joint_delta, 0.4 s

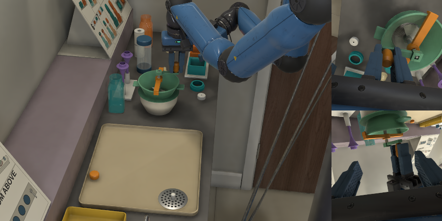R joints 58 -10 107 71 -107 -89, 375 -311 180, 63 70 -35, -74 67 0, 94. L joints -53 34 70 0 -104 -24, 414 -223 158, 0 0 -100, 97 23 0, 20. Torso joints 806. Base. Camera 225 1248 1034, 12 -81 -58, -99 -16 3

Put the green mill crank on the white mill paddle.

L500499496500506500480 B500500500
